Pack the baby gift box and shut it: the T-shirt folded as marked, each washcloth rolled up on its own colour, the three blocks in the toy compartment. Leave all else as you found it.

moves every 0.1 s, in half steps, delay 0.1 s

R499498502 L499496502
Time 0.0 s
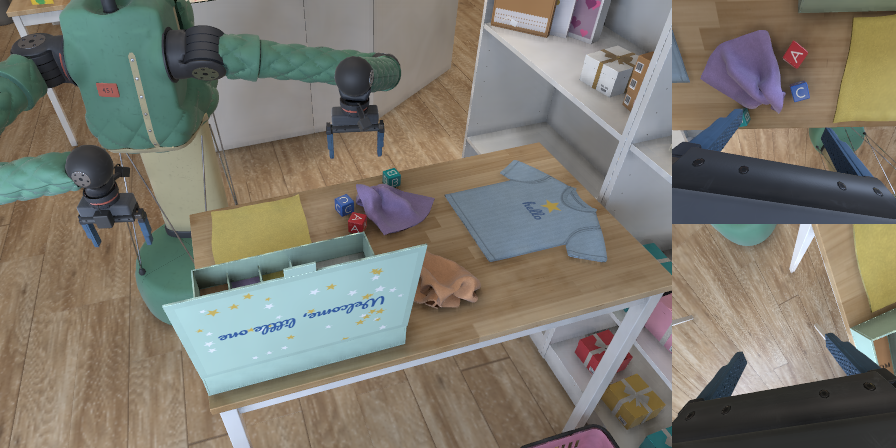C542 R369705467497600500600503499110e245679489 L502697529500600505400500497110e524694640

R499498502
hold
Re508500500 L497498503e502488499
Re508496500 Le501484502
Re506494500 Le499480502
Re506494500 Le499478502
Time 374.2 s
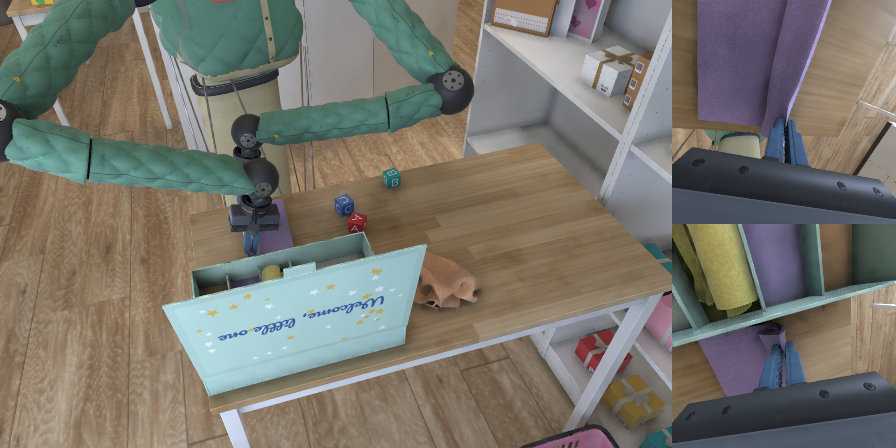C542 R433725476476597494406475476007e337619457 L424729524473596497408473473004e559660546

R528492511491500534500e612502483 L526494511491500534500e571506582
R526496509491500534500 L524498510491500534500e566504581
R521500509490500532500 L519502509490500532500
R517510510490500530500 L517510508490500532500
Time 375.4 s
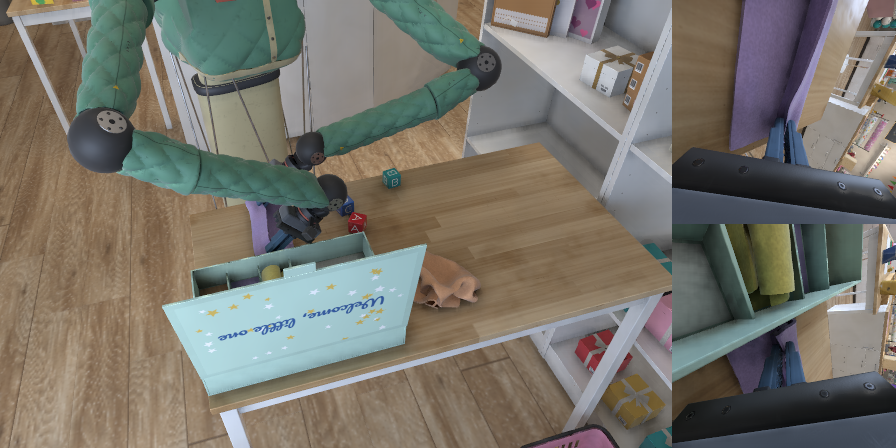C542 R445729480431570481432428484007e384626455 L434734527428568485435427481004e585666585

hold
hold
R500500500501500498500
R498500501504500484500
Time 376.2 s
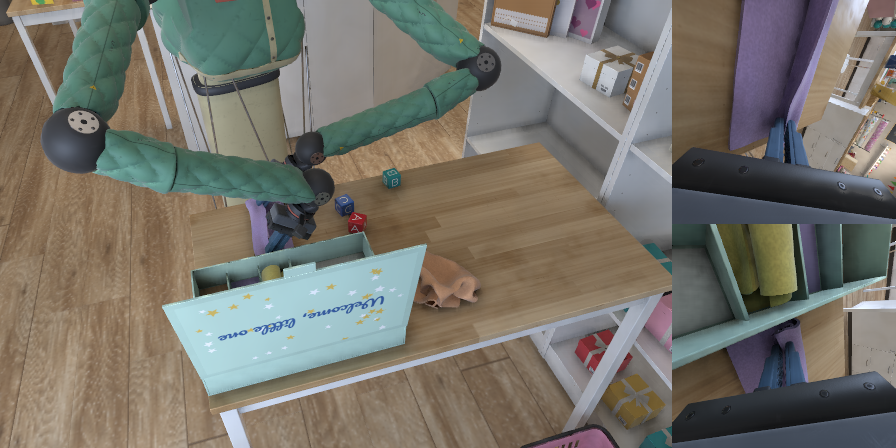C542 R444730480447584486419445480006e374625454 L433734527429568485434427481004e585666585

R501504502510500462506
R502504501512500461500
R503506503512500461516
R505504505510500462500
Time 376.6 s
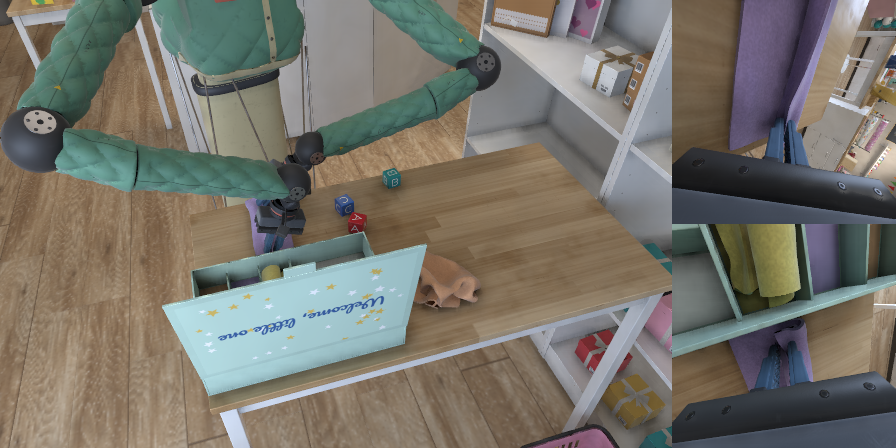C542 R444731480472596493407471477021e356624455 L433734527429568485434427480004e585666585

R507504504509500464512
R511502503508500469500
R512500505506500478500e469506509
R507488504503500487500
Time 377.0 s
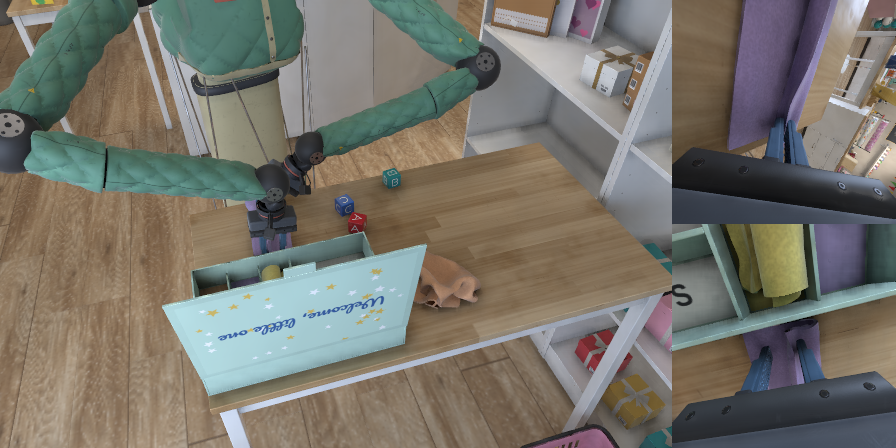C542 R445732480495600499403495476035e341627458 L433734527429568485434427480004e585666585

R503478503
R501474504
R501476504
R496480501502500493500
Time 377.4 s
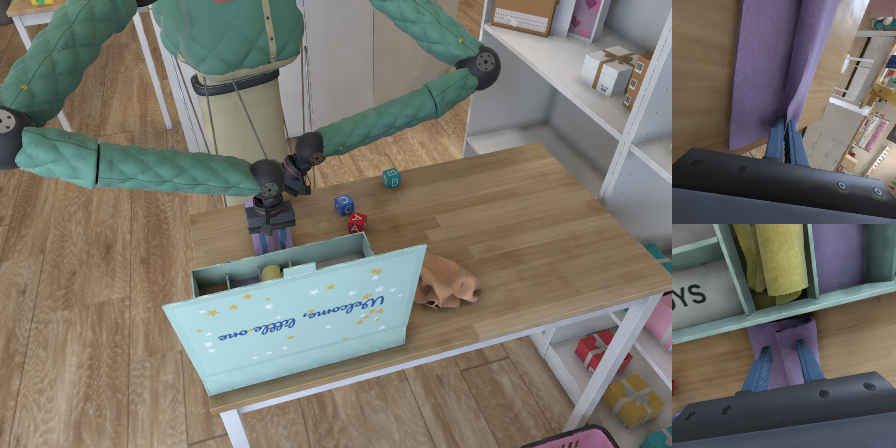C542 R446728480499600500403499476034e338625458 L433734527429568485434427480004e585666585

R489484499505500488500
R478486496504500486500
R472488495504500484500
R465490493504500484500
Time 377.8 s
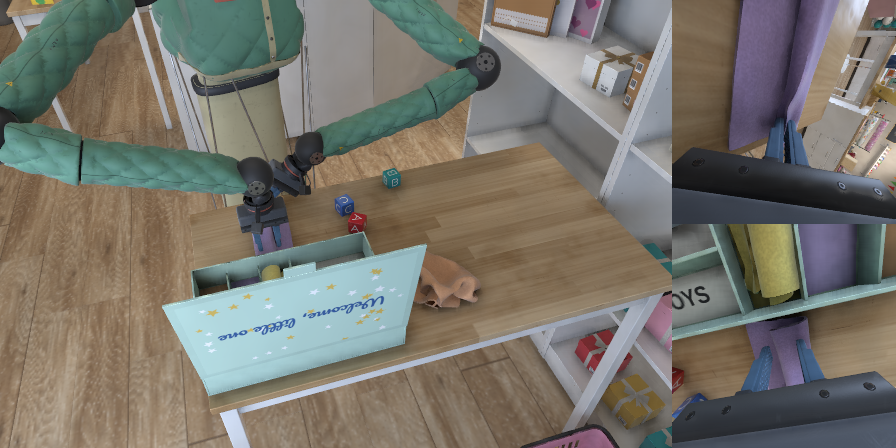C542 R442725479507600502403507476034e330623460 L433734527429568485434427481004e585666585

R463492494504500484500e439490521
R476494496e466492512
hold
hold
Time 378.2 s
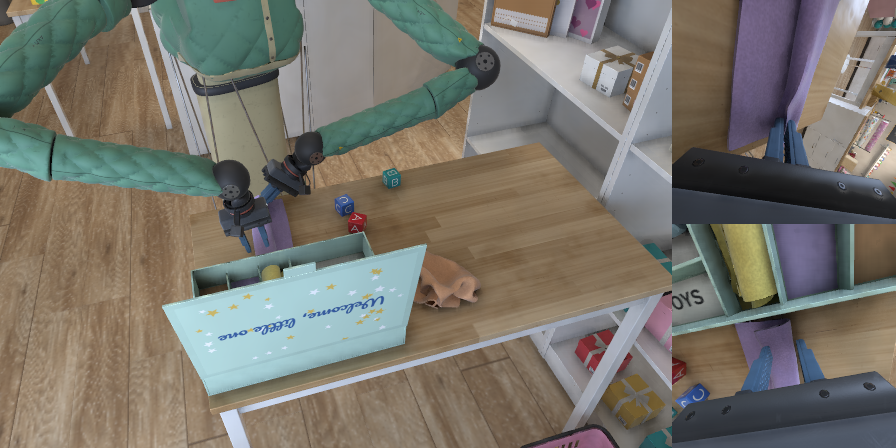C542 R436725478516599504404516476034e317621464 L433734527429568485434427480004e585666585

hold
R499512504501500496500
R496526507502500493504
R495530505502500491500 L499498502
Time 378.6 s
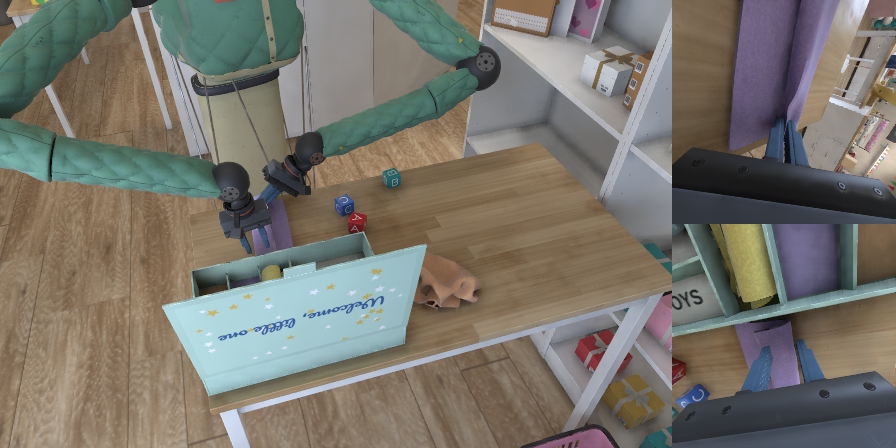C542 R436727478517598505405518476034e316622465 L433734527429568485434427480004e585666585

R497522503502500491500
R499520502
R501518502 L501498502500500500500
R503512503 L501498502502500493500
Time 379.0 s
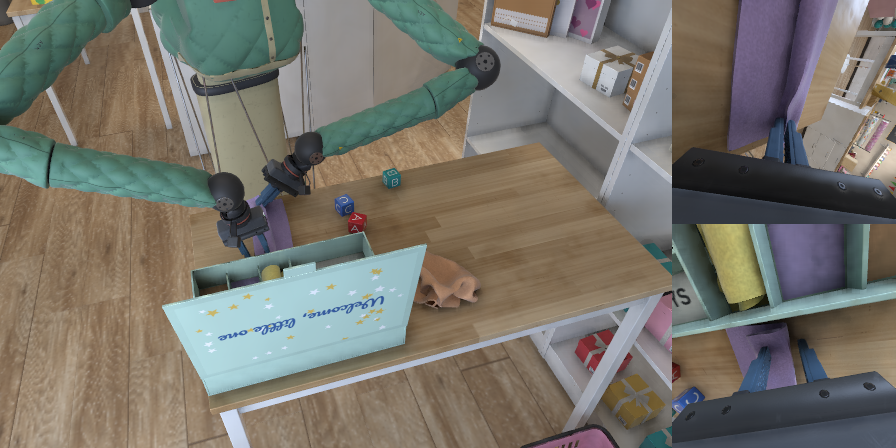C542 R435732478522597506406523476038e314626467 L433734527429568485434427480004e585666585

R501510504 L499500502504500486500e489490468
L497500503506500478500
R501504502500500500500 L499500502507500473500
L499500502506500471500
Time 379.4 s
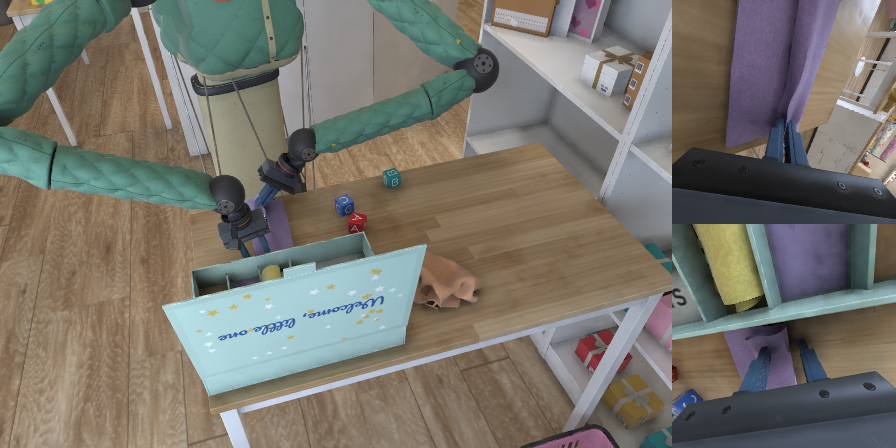C542 R435734478522597507406523476038e314627467 L433734527438577487426436478004e583665580

L499500502508500469514
L501502502509500466503e465482429
L502502501511500464503
L503502503511500464500
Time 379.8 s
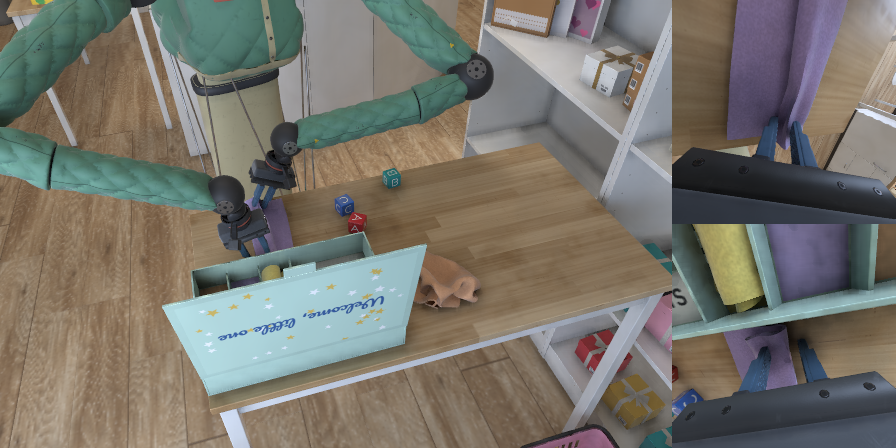C542 R436734478522597507406523476038e314627467 L433735527457590492414456475018e576664569

L505502505511500464505
L510504506510500462500e450478427
L512504507511500464512e451476431
L516502506508500471500
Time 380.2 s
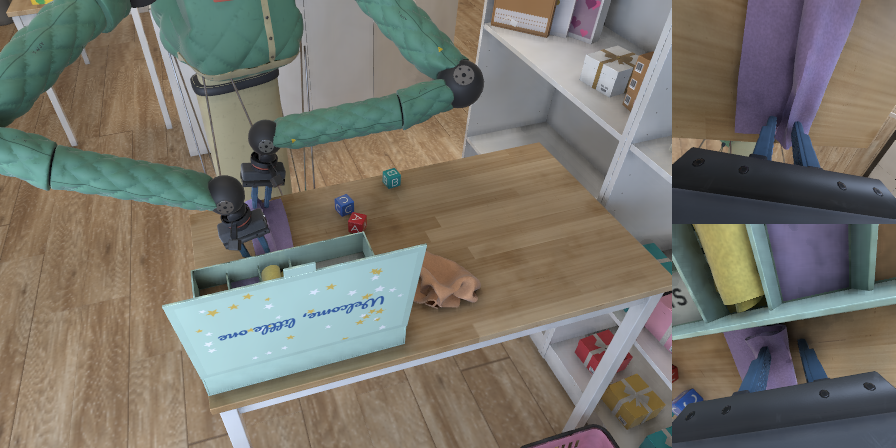C542 R436734478523597507406524476038e314627467 L435736527482598499405483472031e567660554

L514498506507500479500
L512488505503500489500
L507478504
L504476505501500498500
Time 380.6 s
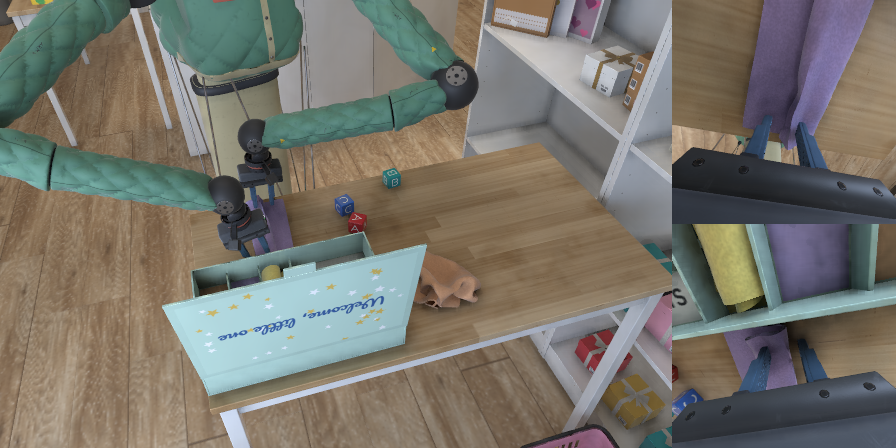C542 R436734478523597507406524476038e315627467 L438734528495600503404496472034e562657547

L499478504
L492480502502500493500
L487482499503500487500
L480486495504500484500
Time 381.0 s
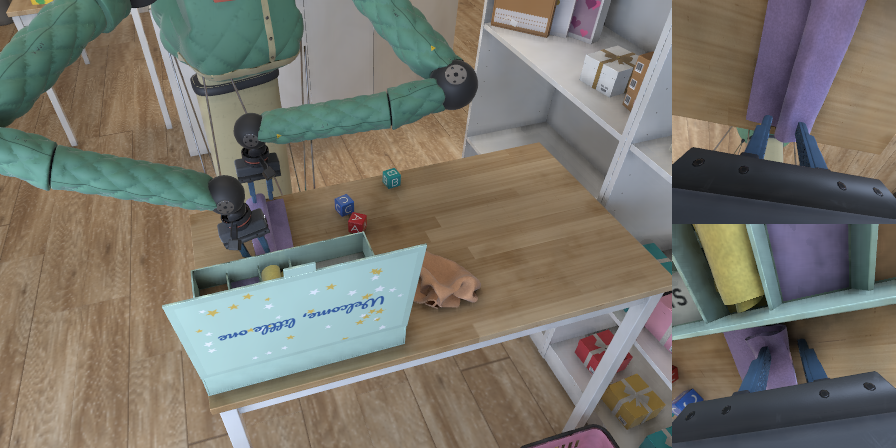C542 R436734478522597507406523476038e314627467 L437730528498600504404500472033e560655544

L473488493504500486500
L465490493504500486500e441492454
L465492493504500486500
L476494496502502491500
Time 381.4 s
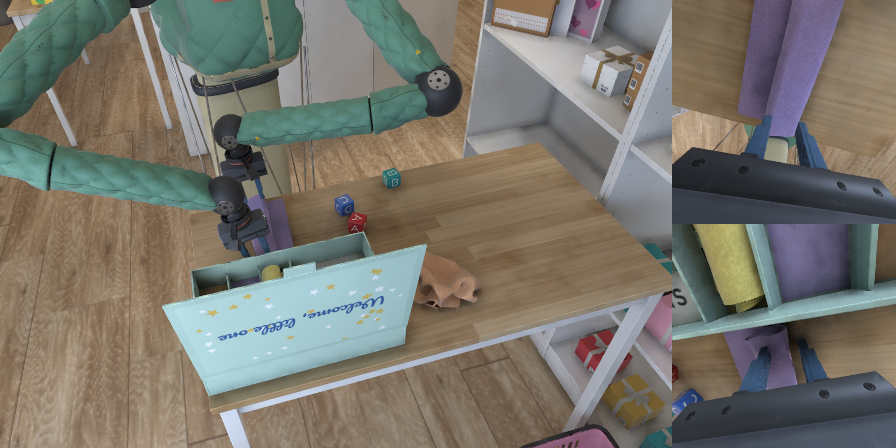C542 R436734478523597507406524476038e314627467 L431728526509599507405511472033e550654535

hold
L503498503500500500500
L503498503
L501500502500500500505
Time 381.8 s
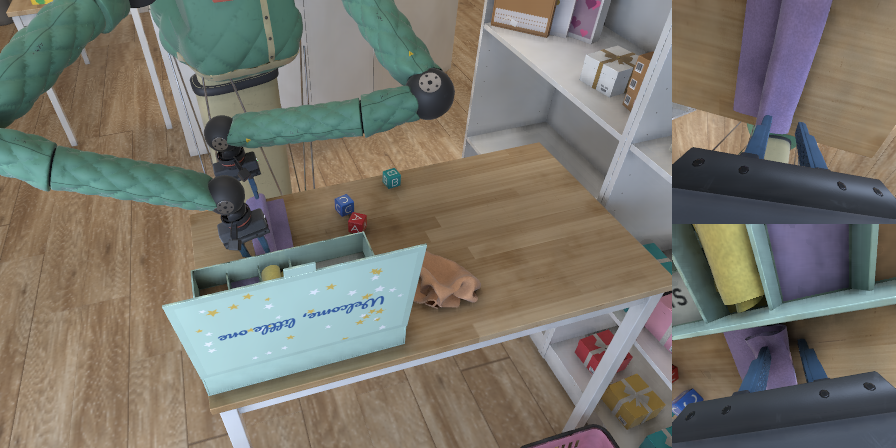C542 R436734478523597507406524476038e315627467 L429728526512599508405514472033e545653532

L502510499499500496500
L504522499500500494506
L504526499502500493500
L502522499503500495500
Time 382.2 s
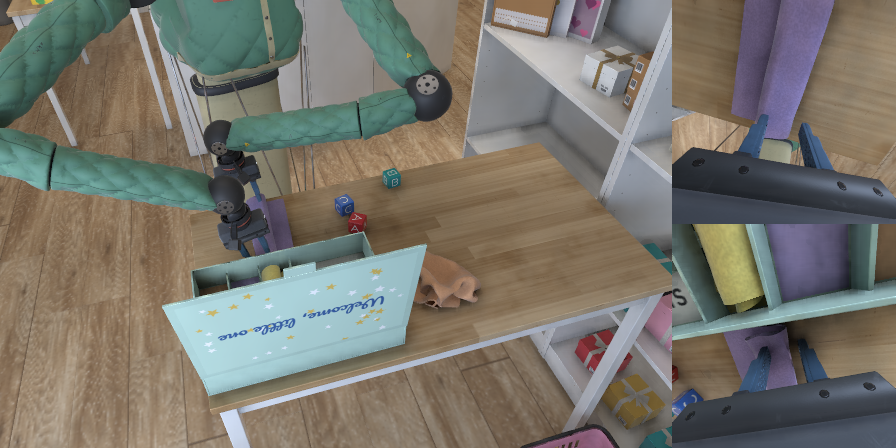C542 R436734478523597507406524476039e315627467 L429731525515598509405517473043e543654532

L501518502
L501516502499500498500
L501514502
R501502504498500501485 L501512502500500500482
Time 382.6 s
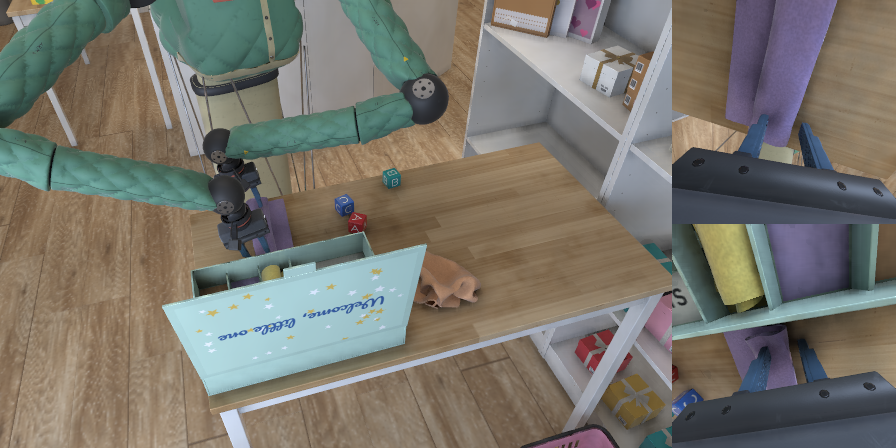C542 R436734478523597507406524476038e315627467 L429735525517598510406519473043e541656532

R508502506 L507506504
R515502508501500502471 L517500508498500501465
R517502508 L521500509
R516500506499500502493e524502489 L521500507500500500495e518492505
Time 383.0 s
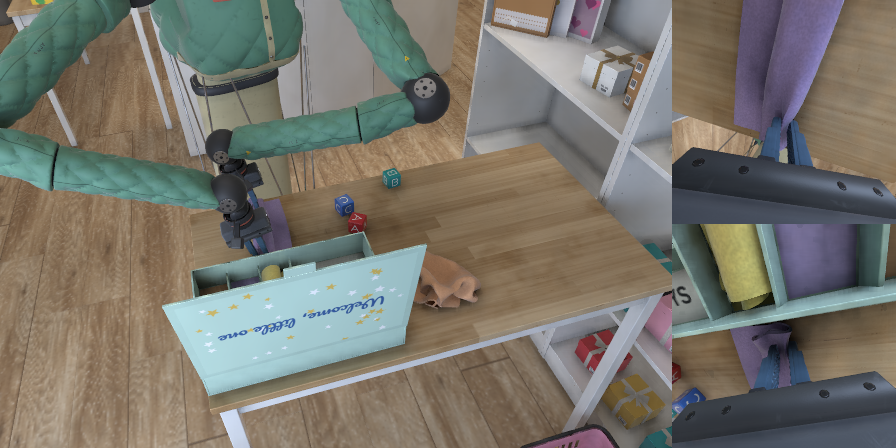C542 R437733479523597507406524476013e316627466 L431736526517598509406519472010e542657533

R512502505498500501493e520500490 L516500504500500500495e513492503
R507502502500500500495e513502494 Le507498502
hold
R502504501
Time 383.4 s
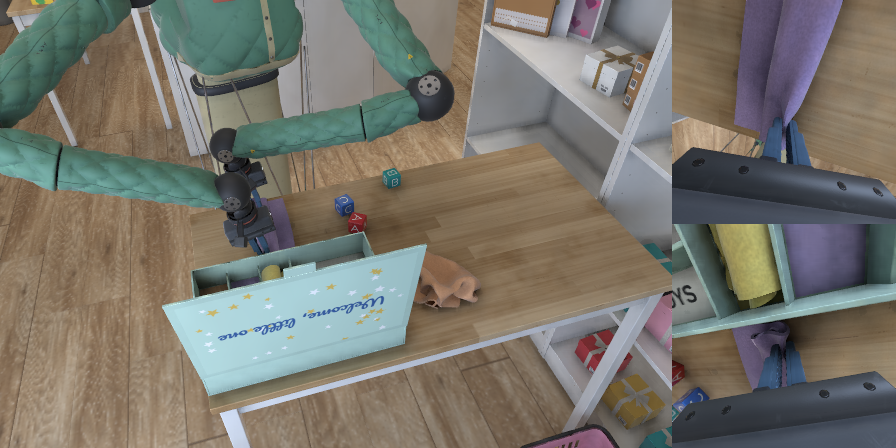C542 R439733479523597507406524477008e318627465 L433735526517598509406519473007e545655533

hold
hold
R502494501495500512500 L504492505499500511500
R505486503494500522500 L504484505495500520500
R509480504491500527500 L508480506492500525500
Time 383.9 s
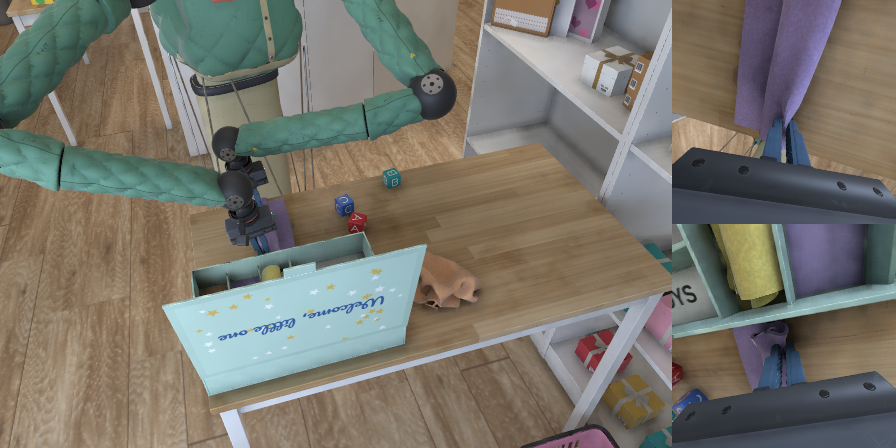C542 R439732479518598505405519476007e320627464 L434734526513599508405515472007e547655534

R507478504491500527500 L508478508492500525500
R507478504491500527500 L508478508492500525500
R507478504493500527500 L508482506492500525500e556496545
R510480506493500527500 L510484506492500525500e557496548
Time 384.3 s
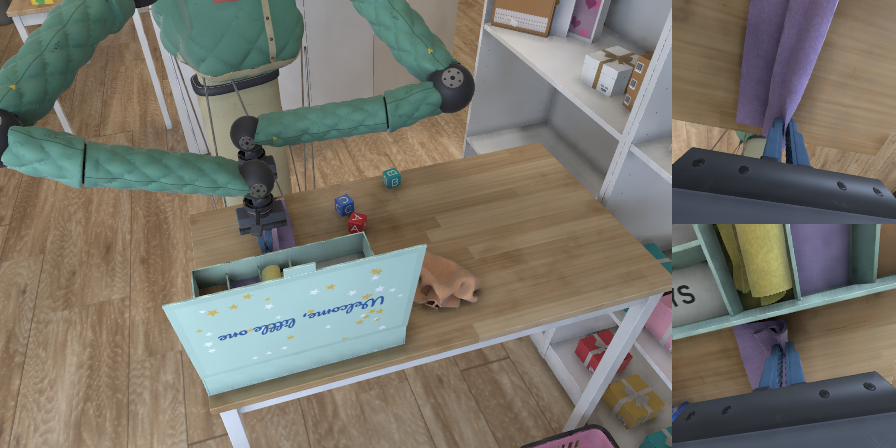C542 R441728480499600500403499476006e331624460 L435731527495600503404496472006e558656543

R514484504491500527500 L512486507493500527500e559500556
R521486507490500530500e594490478 L519488509494500529500
R525488508490500532500e609492482 L524488512492500531500
R529488508491500534500 L529490513490500532500
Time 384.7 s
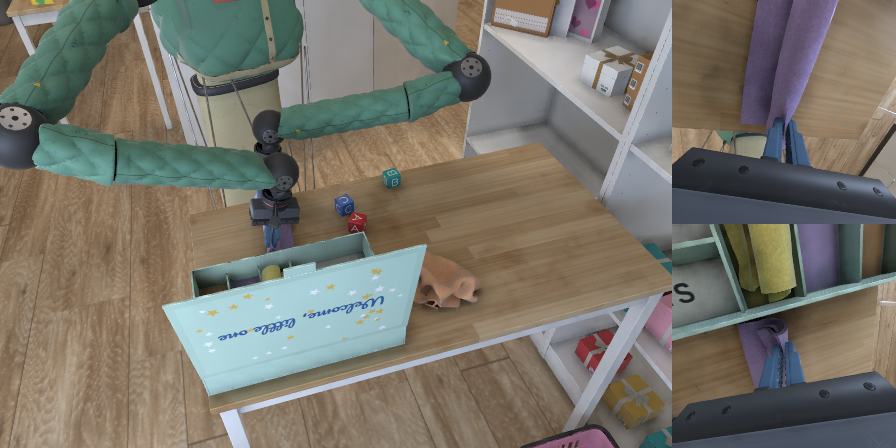C542 R445724481478597494405478476006e348622455 L438728528475597498407475473006e570656554

R528492511490500532500 L530494510492500531500
R526496509490500532500 L527500509492500531500
R523502508492500529500 L523506508492500531500
R521510509492500529500 L519512507492500529500
